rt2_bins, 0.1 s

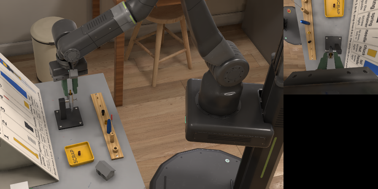R 568 121 931, 0 0 -100, 89 46 0, 20. Camera 308 1238 1991, 2 -73 -69, -100 -7 5

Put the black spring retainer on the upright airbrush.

0 128 128 132 128 128 131 210
